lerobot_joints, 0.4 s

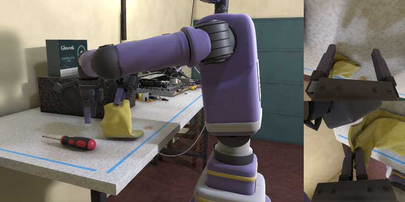R joints 97 15 -98 101 95 -42 78, 334 132 115, -5 65 -76, 5 -76 -65, 5. L joints 85 33 -82 82 79 -88 -110, 440 127 59, 0 0 -100, 38 -93 0, 65. Torso joints 255. Camera -62 814 298, 38 -90 -22, -92 -39 0
{"right_j1.pos": 97.0, "right_j2.pos": 15.3, "right_j3.pos": -97.8, "right_j4.pos": 100.7, "right_j5.pos": 94.8, "right_j6.pos": -42.4, "right_j7.pos": 77.9, "right_grip.pos": 7, "left_j1.pos": 85.5, "left_j2.pos": 33.3, "left_j3.pos": -82.4, "left_j4.pos": 81.5, "left_j5.pos": 78.9, "left_j6.pos": -88.4, "left_j7.pos": -110.2, "left_grip.pos": 95, "t1.pos": 254.7}

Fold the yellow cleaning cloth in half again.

{"right_j1.pos": 99.5, "right_j2.pos": 11.0, "right_j3.pos": -98.0, "right_j4.pos": 98.1, "right_j5.pos": 94.9, "right_j6.pos": -45.5, "right_j7.pos": 81.4, "right_grip.pos": 7, "left_j1.pos": 85.5, "left_j2.pos": 33.3, "left_j3.pos": -82.4, "left_j4.pos": 81.6, "left_j5.pos": 78.9, "left_j6.pos": -88.4, "left_j7.pos": -110.2, "left_grip.pos": 95, "t1.pos": 254.7}
